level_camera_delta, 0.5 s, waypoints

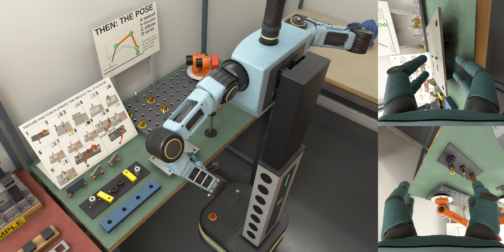R 410 945 1470, -50 87 6, -12 0 -99, 112, tips 19 -66 131, 19 66 131, -19 66 131, -19 -66 131. L -21 1080 866, -50 39 77, 21 92 -33, 51, tips 19 34 131, 19 -33 131, -19 -33 131, -19 33 131. Base. Camera 1987, 0 70 71, 100 1 0

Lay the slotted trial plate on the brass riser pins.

R500500500t500500500i500500500m500500500r500500500 L470498545500500500501t500500500i500500500m500500500r500500500
